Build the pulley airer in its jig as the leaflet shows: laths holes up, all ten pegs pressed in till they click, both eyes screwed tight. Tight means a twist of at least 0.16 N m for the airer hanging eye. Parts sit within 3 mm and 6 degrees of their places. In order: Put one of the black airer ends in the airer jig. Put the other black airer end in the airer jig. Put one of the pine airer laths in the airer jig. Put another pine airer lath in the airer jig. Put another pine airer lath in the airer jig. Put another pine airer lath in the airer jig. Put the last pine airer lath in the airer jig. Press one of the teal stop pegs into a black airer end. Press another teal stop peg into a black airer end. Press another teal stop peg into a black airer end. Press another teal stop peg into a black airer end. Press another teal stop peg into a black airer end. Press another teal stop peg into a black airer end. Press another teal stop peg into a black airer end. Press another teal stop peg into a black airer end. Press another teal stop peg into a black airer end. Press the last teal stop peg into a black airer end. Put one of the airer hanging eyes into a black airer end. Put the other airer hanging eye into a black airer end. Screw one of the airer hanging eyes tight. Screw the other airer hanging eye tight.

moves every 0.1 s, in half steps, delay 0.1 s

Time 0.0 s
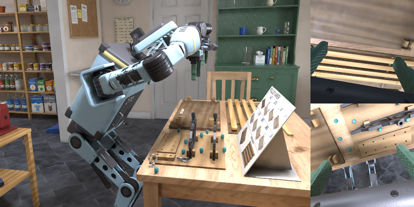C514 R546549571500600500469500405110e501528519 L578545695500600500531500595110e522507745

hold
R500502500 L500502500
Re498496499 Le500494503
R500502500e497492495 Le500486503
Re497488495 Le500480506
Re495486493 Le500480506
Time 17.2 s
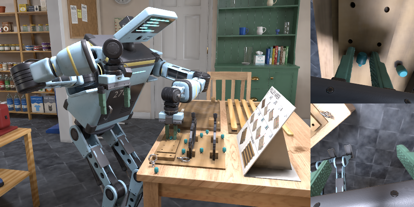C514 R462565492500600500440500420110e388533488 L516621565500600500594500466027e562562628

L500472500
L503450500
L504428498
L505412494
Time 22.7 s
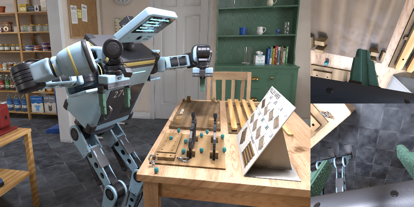C514 R462565492500600500440500420110e388533488 L567577642500600499597500477000e557540719

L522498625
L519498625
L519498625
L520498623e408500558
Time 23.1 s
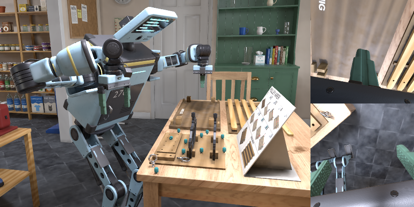C514 R462565492500600500440500420110e388533488 L572576669500600499597500477000e535539738

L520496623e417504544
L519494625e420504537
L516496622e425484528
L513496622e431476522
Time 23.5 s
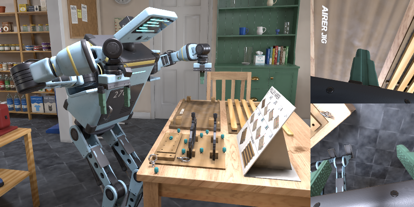C514 R462565492500600500440500420110e388533488 L576575697500600499597500477000e517538747

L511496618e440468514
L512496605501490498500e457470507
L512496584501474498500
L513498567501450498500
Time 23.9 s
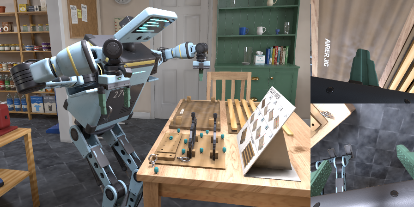C514 R462565492500600500440500420110e388533488 L578574721500600499598500483000e507533749

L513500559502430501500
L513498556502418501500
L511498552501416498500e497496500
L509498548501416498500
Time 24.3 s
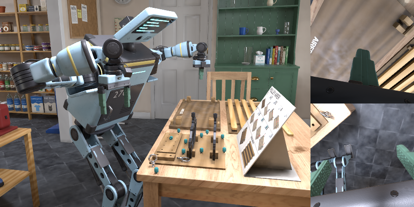C514 R462565492500600500440500420110e388533488 L581574733500600500596501528000e507531749

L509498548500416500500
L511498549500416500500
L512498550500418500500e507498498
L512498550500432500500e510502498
